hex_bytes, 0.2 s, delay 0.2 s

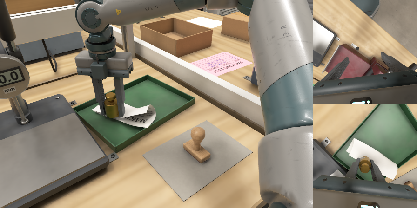R -134 381 522, 0 100 0, 98 0 -18, 41. L -465 164 38, 0 100 0, -17 0 -99, 128. Camera 409, -2 57 82, 100 3 0

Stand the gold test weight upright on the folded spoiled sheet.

7F98018238DD81983FC227FF7FE7FC800800800000
